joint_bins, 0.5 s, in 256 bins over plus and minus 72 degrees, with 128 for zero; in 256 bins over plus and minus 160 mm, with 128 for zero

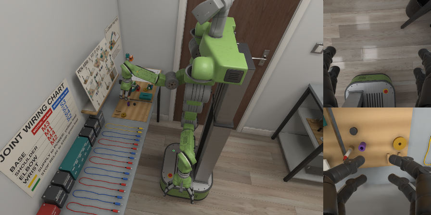R joints -12 -2 54 64 125 138 53, 547 -107 131, 14 -1 -99, 8 100 0, 37, tips 18 -26 146, 18 27 146, -18 27 147, -18 -26 146. L joints 90 -25 4 129 148 106 -129, 88 490 22, 3 34 -94, 100 -9 0, 126, tips 18 74 147, 18 -74 147, -18 -74 147, -18 74 147. Torso joints 707. Base. Camera 157 902 1082, 8 -70 -71, -99 -16 4

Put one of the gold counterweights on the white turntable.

118 153 97 111 144 109 153 75 128 128 128 128 128 128 128 128 128 128 128 128 128 128 128 128 128 128 128 255 128 128 128 128 128 128 128 128 128 128 128 128 128 128 128 128
